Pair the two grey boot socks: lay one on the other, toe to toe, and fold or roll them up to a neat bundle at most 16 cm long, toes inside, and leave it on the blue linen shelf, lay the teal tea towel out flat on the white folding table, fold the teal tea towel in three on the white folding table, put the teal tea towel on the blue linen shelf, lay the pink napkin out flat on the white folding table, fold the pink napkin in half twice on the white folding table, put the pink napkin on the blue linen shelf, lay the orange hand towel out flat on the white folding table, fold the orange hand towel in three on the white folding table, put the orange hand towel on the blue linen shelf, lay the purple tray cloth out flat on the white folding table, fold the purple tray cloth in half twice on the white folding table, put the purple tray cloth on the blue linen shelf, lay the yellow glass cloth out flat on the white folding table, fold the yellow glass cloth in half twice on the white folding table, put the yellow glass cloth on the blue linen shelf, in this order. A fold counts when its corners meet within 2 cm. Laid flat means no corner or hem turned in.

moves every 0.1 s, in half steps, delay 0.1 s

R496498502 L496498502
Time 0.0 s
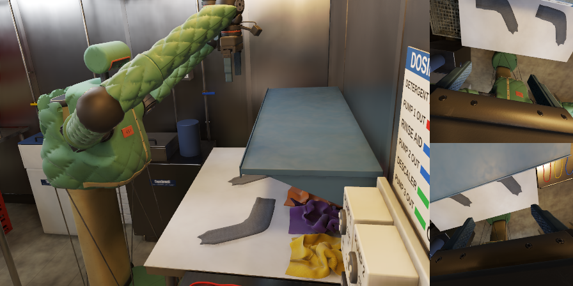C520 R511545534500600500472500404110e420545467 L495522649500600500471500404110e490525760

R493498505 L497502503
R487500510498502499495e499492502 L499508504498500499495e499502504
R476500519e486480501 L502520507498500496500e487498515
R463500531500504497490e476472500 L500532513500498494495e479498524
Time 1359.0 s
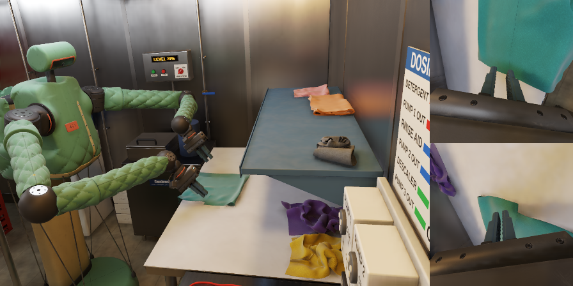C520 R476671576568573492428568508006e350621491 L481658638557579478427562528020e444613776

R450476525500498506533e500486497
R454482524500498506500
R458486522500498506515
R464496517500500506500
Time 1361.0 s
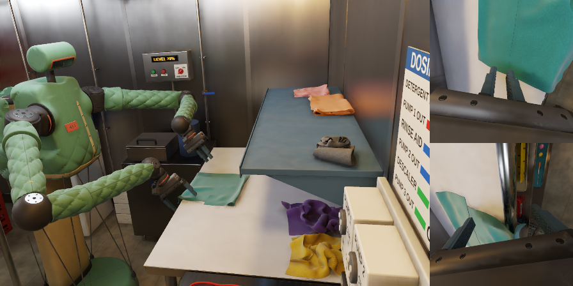C520 R454686586561579495421561506110e344628490 L481658638557579478427562528020e445613776

R500508500
hold
hold
hold
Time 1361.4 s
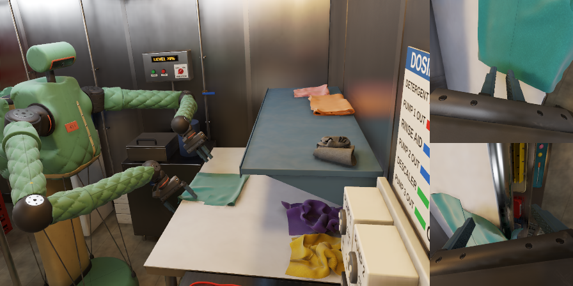C520 R454689586561579495421561506110e344629490 L481658638557579478427562528020e445613776

hold
hold
hold
R499498502
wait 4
R499498502
R499500502
hold
R497500500
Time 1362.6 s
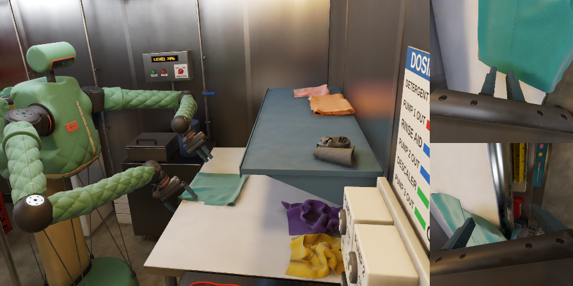C520 R454689586561579495421561506110e344629490 L481658638557579478427562528020e445613776

R497500500
R499500502
R499500502
R497500500
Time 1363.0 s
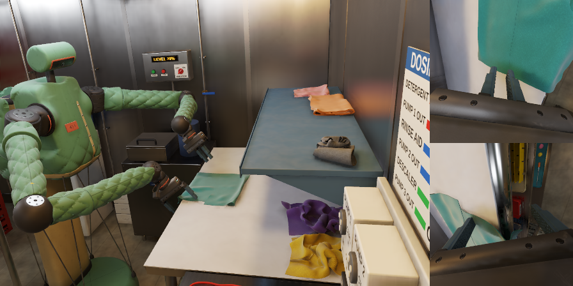C520 R454690586561579495421561506110e344629490 L481658638557579478427562528020e445613776

R497500500
R496500499
R493500499
R491500498
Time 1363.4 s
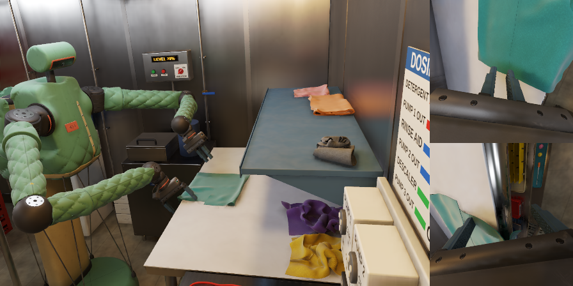C520 R454690586561579495421561506110e344630490 L481658638557579478427562528020e445613776

R490500497
R488500495
R488500495
R488500495
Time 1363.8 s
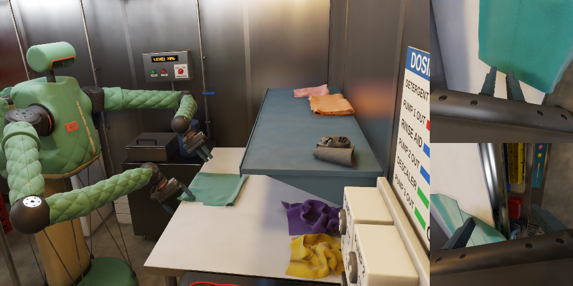C520 R452690585562579495422562506110e342630489 L481658638557579478427562528020e445613776

R488500495
R488500495
R490500497
R491500498
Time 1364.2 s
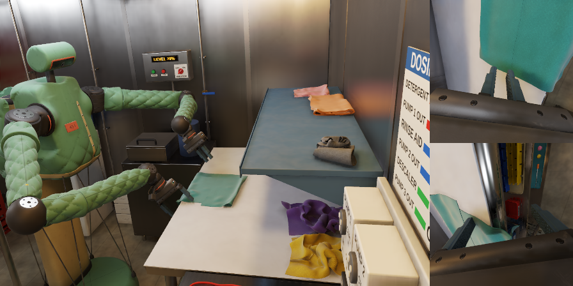C520 R450690584562579495422562506110e340630488 L481658638557579478427562528020e445613776

R493500499
hold
hold
hold
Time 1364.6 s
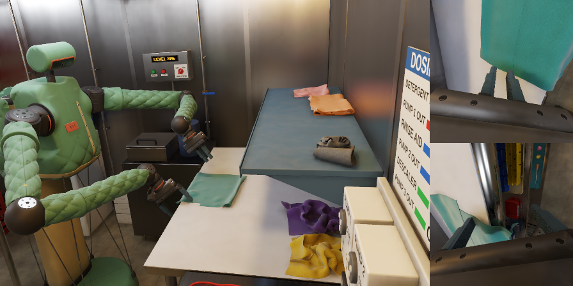C520 R449690584562578495422562506110e339630488 L481658638557579478427562528020e445613776

hold
hold
hold
L503500500500500500503
L508504499498498499493
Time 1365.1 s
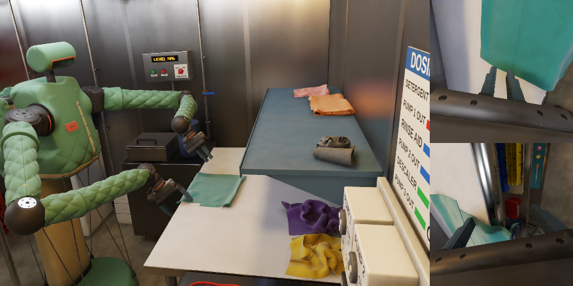C520 R449690584562578495422562506110e339630488 L481658638557579478427562528020e445613776

L517510496
L525514492500498497486
L528520492498498496500
L528524492498496496492
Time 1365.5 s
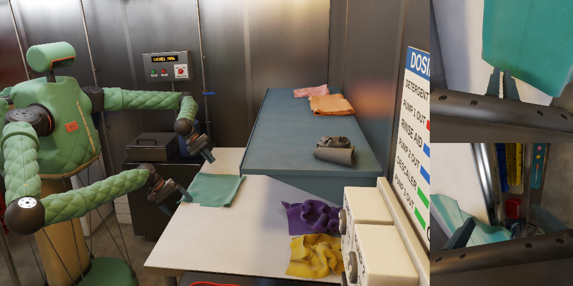C520 R449690584562579495422562506110e339630488 L486661636559578478427563527008e445614774

L526526494498496496500
L524526494498498496500
L520526496
L514524496
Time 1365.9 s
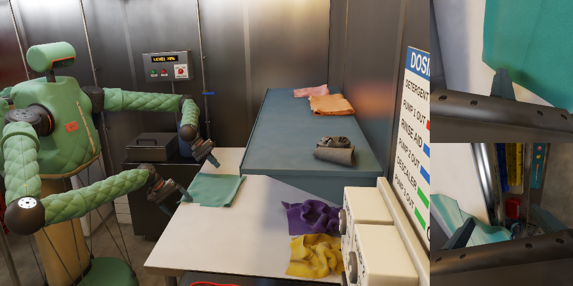C520 R449690584562578495422562506110e339630488 L492667635561576478428565525000e445618772

L506524500
L499526502e501512490
L496528502
L497528500
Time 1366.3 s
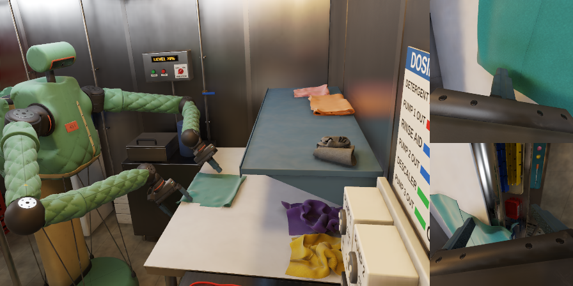C520 R449690584562579495422562506110e339630488 L493674634561576478428565525000e445621771

L499524502
L500516503
L497506503
hold
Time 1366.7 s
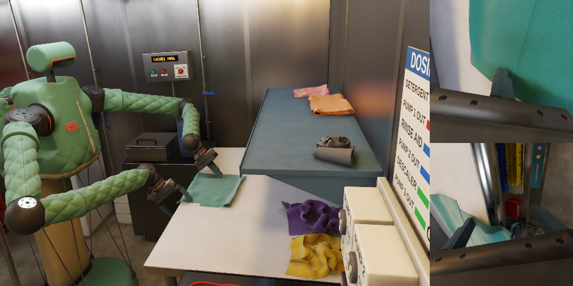C520 R449690584562578495422562506110e339630488 L493679634561576478428565525000e444623771

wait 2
L499498502
L499500502
L499502502
hold
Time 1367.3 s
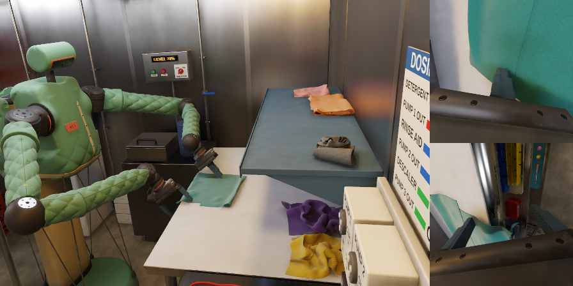C520 R449690584562578495422562506110e339630488 L493679634561576478428565525000e444623771

L499500502
L499500502
L497502500
hold
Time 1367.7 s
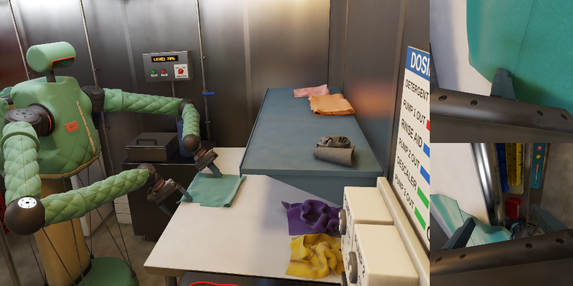C520 R449690584562578495422562506110e339630488 L493680635561576478428565525000e444624771

L499500502
L499502502
R497502500 L500502503
L502500504
L502500507
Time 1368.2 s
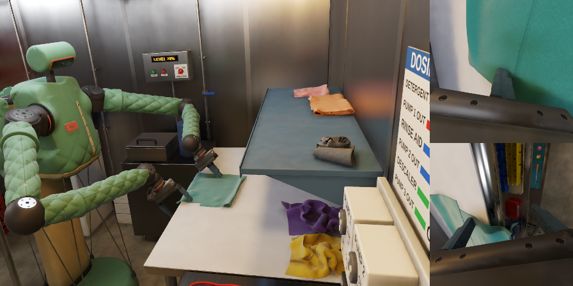C520 R449690584562578495422562506110e339630488 L493680635562576478428565525000e444624771

R500500500 L502502507
L501500508
L502500510
L503502508
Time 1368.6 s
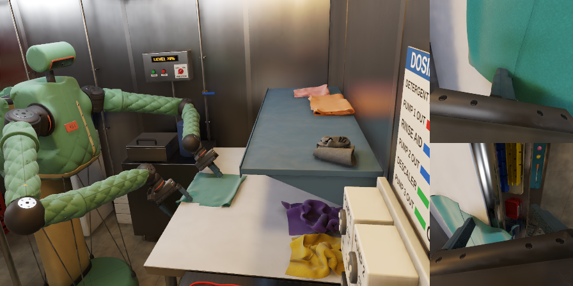C520 R449690584562578495422562506110e339630488 L494680636562576478428565525000e444624772

L503500508
L502500510
R497502500 L502500510
L502500510
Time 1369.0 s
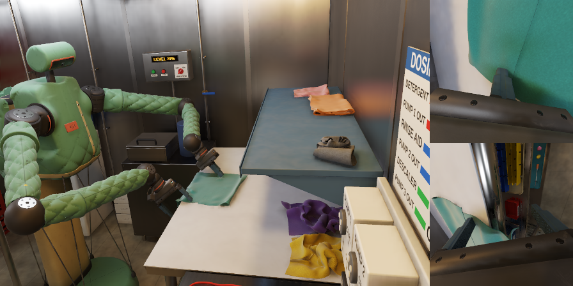C520 R449690584562578495422562506110e339630488 L495680638562576478428565524000e443624774

R497500500 L502502507
L502500507
L502500507
L502500507
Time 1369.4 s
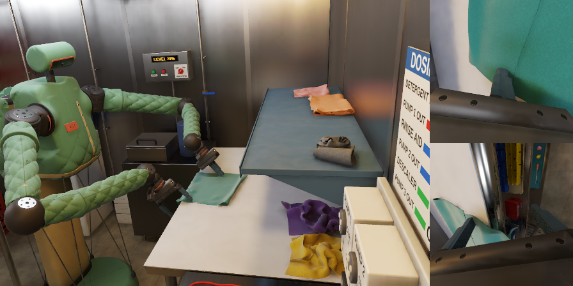C520 R449690584562578495422562506110e339630488 L495680639562576478428565524000e443624775

hold
hold
L499502504
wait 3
R498496499 L500498503
R498490499 L500492503
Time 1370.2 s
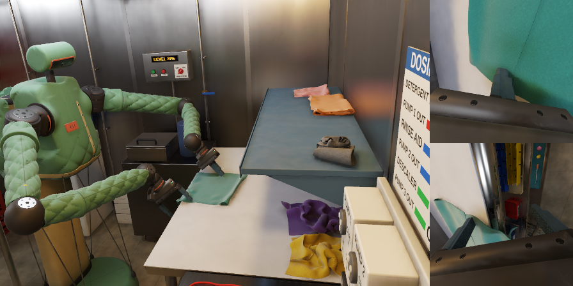C520 R449690584562578495422562506110e339630488 L495680639562576478428565524000e442623775

R500480500 L500486503
R500470503 L499480502
R500466503 L497478500
R497466503500500500495 L497478500
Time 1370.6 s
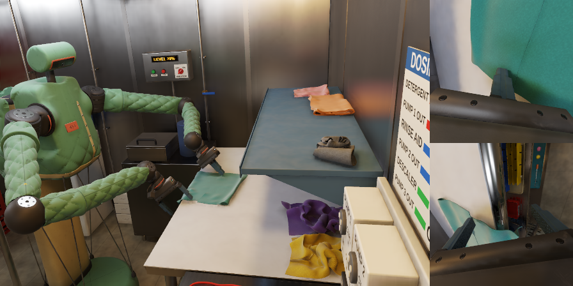C520 R449687584561579495421561506110e340628487 L496678639561576478428565525000e442622776

R499466502 L500480500
R503464500500500500484 L503480500500498500500
R510460498 L507480498
R517454499500502500484 L511480496501498498500
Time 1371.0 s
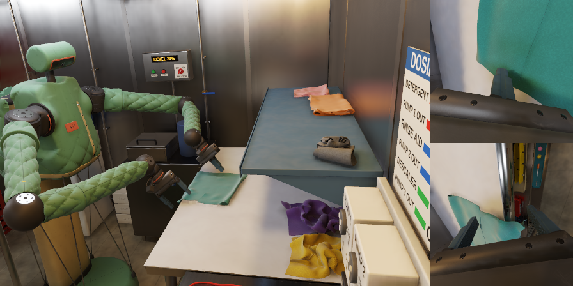C520 R450680584561579495421561506094e340625487 L496674639562576479428565524000e443621775

R521452500500502497500e525478505 L514482496501498498500
R527452499500500497485 L515482495498496499500
R528456498 L515482495
R529462496500502497487 L516484493500498500500e510492479
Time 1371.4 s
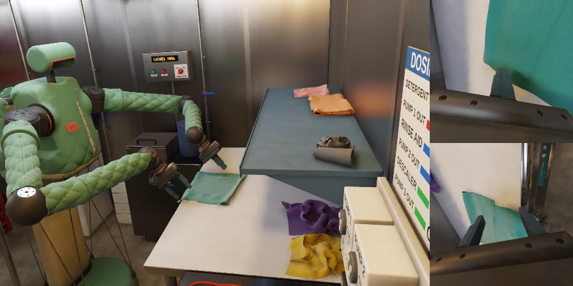C520 R455670583562578495422562507063e344620487 L499671638562575480428566523000e444620774

R532472496 L516488493
R534480494500502497489 L515490495500498500500
R535490493500502497500 L515496495500496500500
R540496490500504497489 L517496496
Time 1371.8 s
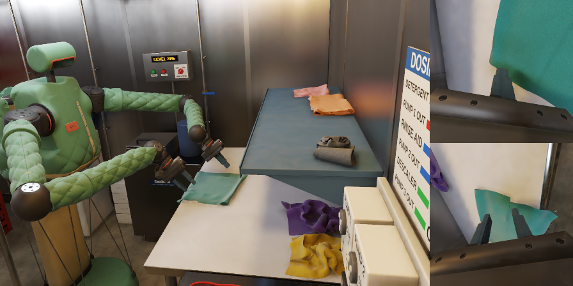C520 R462664582563577494423563507039e347618488 L503668637563576481428565522000e445618771

R549500489500504497500 L520498496
R556504487500504497490 L520498496500498500500
R560504485500506497500 L518500494
R561502487498506496491 L518498494
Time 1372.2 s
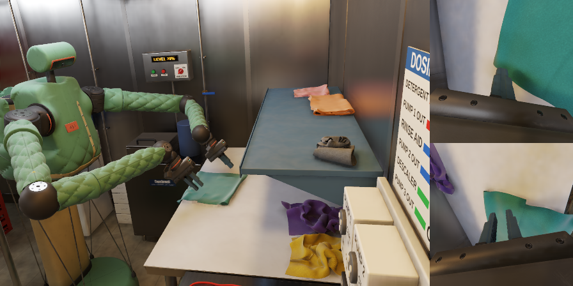C520 R473665579564576492424564510018e352619491 L508669636563576482427565520000e446618769

R560504488498504496500e539504525 L518498494498498499500
R557508488500504497500 L518500497
R550508488500504497500 L514502496501498498500
R540510490500504497492 L510502498
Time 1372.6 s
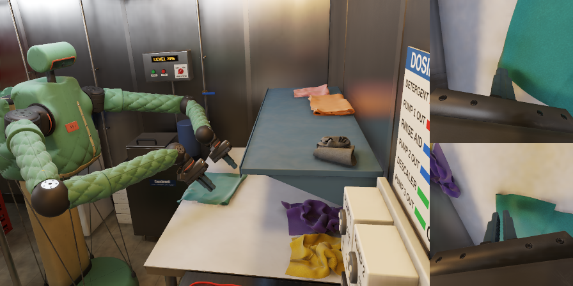C520 R487667576565575489426566512008e359619496 L512669634563575482427566519000e447619766

R528510492500504497500 L507500498
R517510496 L504502501
R508512497 L500506500
R503516500 L498512499
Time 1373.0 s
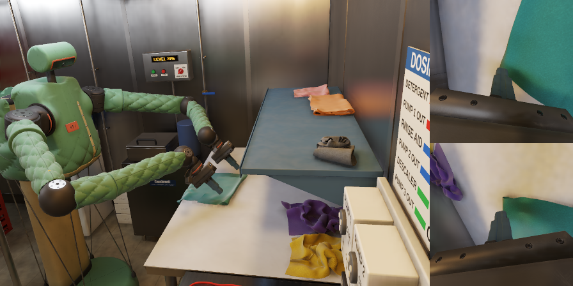C520 R494670575566574488427567514000e362621498 L515670634564575483427566519000e448619765

R500520500 L497518497
R499524502 L497522500e502512486
R499524502 L499522502
R499520502 L499518502
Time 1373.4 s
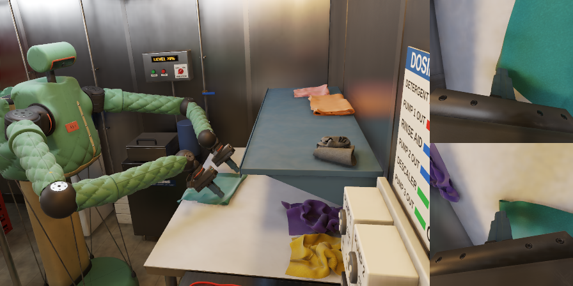C520 R494675574566574488427567514000e362624499 L515675633564575483427566519000e447621765

R499516502 L497516500
R499510502 L497508500
R497502500 L497502500
hold
